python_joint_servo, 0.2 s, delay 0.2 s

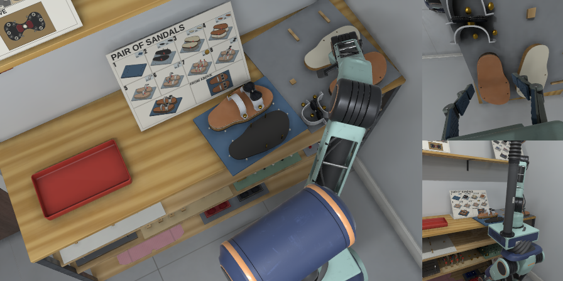R joints 48 29 9 102 -28 36 -122, 422 -416 91, 8 -33 -94, 98 21 1, 102. Torso joints 305. Base. Camera -124 277 1428, 38 -13 -92, -44 -90 -5
arm.servo_j([0.834, 0.509, 0.149, 1.782, -0.481, 0.620, -2.134])
arm.gripper.move(0.102)
torso.move(0.305)
base.move(0.000, 0.000, 0.000)

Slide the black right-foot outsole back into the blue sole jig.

arm.servo_j([0.884, 0.431, 0.248, 1.792, -0.314, 0.799, -2.202])
base.move(0.000, 0.000, -0.001)
